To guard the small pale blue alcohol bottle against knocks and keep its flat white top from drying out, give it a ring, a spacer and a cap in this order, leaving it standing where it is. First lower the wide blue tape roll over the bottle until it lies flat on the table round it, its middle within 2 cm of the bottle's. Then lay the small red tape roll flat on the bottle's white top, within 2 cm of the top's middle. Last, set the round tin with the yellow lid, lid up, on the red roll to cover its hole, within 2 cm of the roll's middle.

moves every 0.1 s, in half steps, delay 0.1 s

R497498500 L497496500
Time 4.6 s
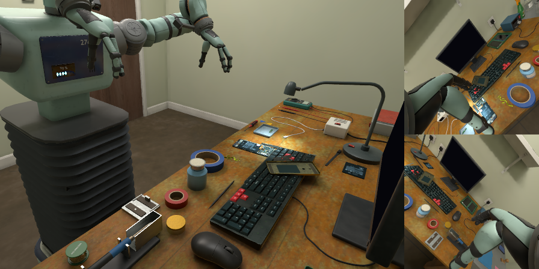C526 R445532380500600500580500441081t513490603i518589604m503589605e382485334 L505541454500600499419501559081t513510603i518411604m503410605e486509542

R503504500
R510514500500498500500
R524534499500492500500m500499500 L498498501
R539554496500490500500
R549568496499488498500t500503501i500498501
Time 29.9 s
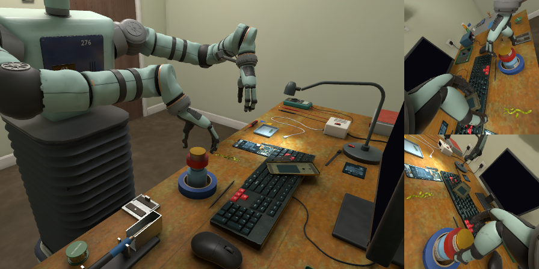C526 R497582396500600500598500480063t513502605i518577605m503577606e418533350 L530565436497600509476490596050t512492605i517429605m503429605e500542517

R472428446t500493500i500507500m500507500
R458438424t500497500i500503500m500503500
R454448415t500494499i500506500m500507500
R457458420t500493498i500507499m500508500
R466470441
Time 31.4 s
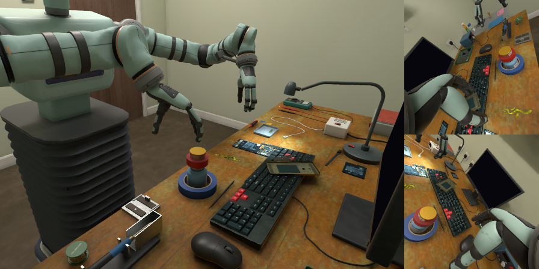C526 R484564372500600500598501480081t512489603i518589604m503589606e400522333 L530564436497600509476490596050t512492605i517429605m503429605e500542517

hold
hold
hold
hold
hold
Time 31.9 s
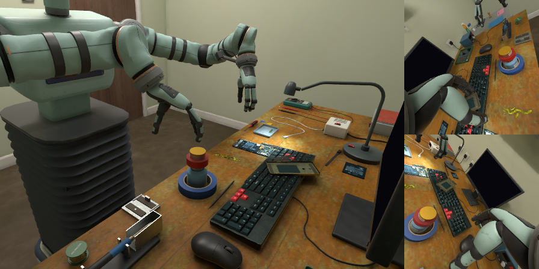C526 R484564372500600500598501480081t512489603i518589604m503589606e400522333 L530564436497600509476490596050t512492605i517429605m503429605e500542517

done
